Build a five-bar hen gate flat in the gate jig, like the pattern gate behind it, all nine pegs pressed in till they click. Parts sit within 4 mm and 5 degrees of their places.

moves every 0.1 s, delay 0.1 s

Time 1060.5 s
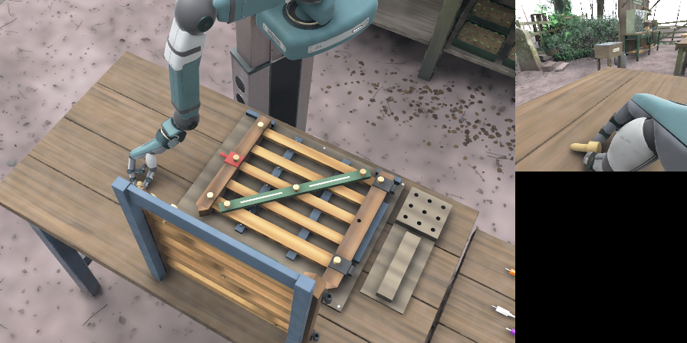C558 R413846456487570430402500518005t515533624i516561625m507544570e462725499

Rm500500497
R500498500
R500494500
R501491500m500500497
R501488500
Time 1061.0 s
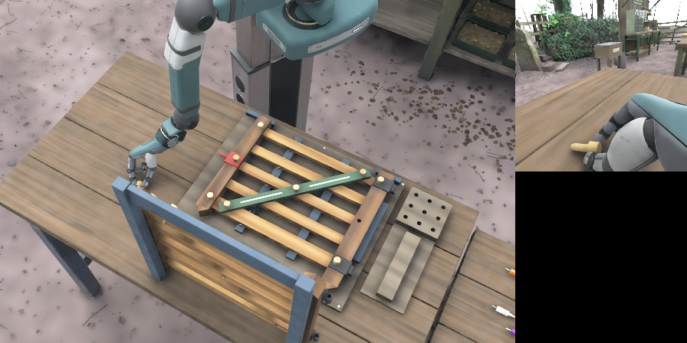C558 R413845456487570430402500518005t515533624i516561625m507544567e463724499

R500485499
R500484500m500501498
R500487500
R500494500
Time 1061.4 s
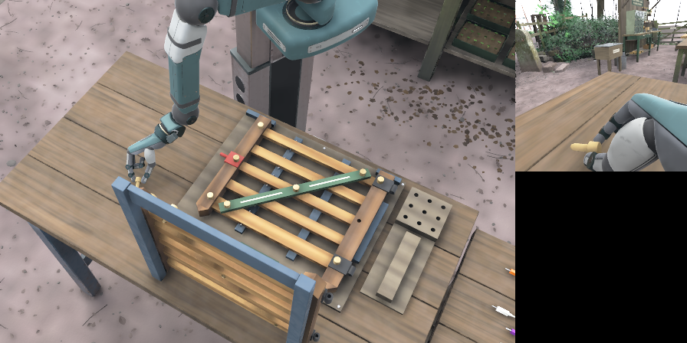C558 R413840456487570430402500518005t515533624i516561625m507544564e464718499

hold
hold
hold
R502486499
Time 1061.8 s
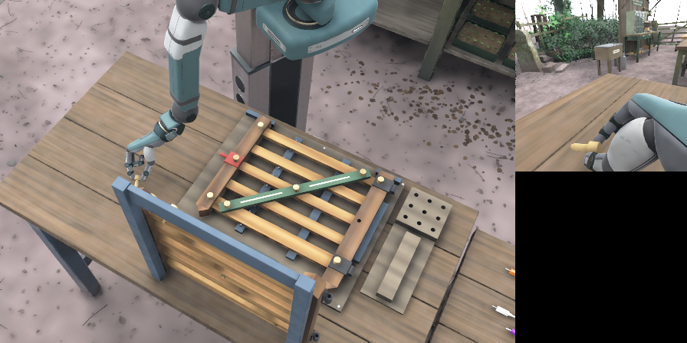C558 R413837456487570430402500518005t515533624i516561625m507545563e464717500

R506473498501498501500
R520473493505493503500
R535480486509487505500
R543488481511483507500
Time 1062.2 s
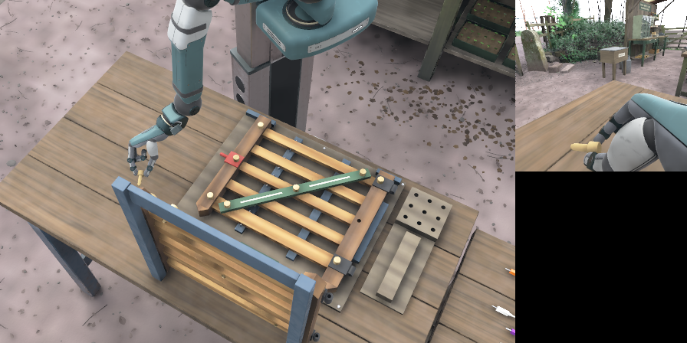C558 R419828454490573433401496511005t515533624i516561625m507545563e467708500

R546494481511482508500
R548496483510481508500
R548497484510481508500
R547496484510481509500
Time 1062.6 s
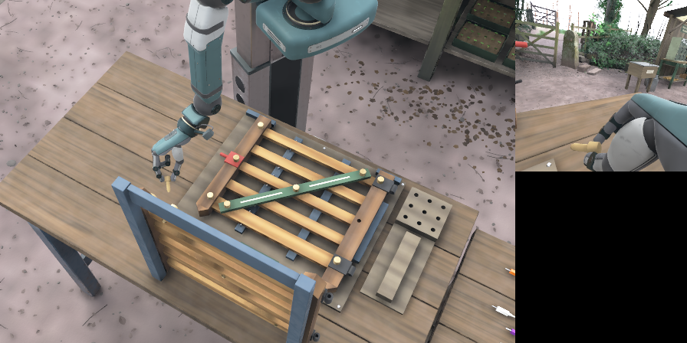C558 R438825447497583444403485482005t515533624i516561625m507545563e476701494

R547496485509481509500
R547497487509481509500
R547498488509481509500
R546497488508481509500
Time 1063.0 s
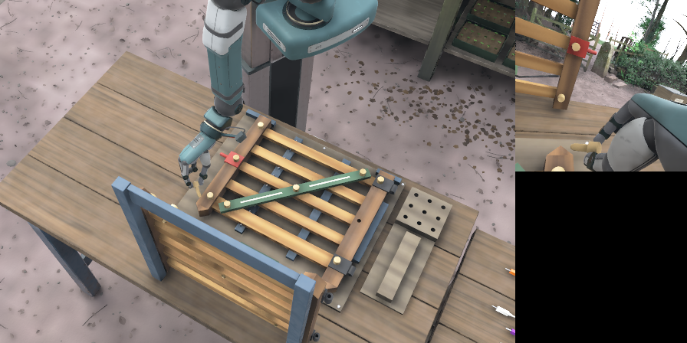C558 R456824443499589455413477457005t515533624i516561625m507545563e485698488

R544497488508481509500
R544497489507481510500t501506499i501492498
R544497490507481510500
R543498489506480510500
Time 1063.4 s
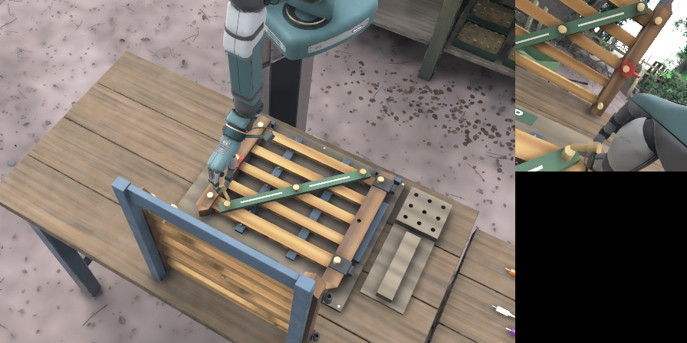C558 R476823438496594467436472428005t515533624i515561625m507545563e495694483

R543498489506480510500
R542498489505480510500
R542498490505481510500
R542498490505480510500
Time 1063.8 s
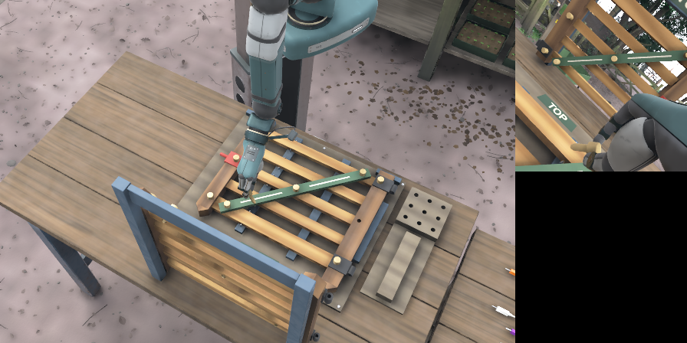C558 R494822434490596473465471411006t516532624i515561625m507545563e506692479

R542499490504480511500
R542499489503480510500
R542499489503480510500
R542499490503480511500
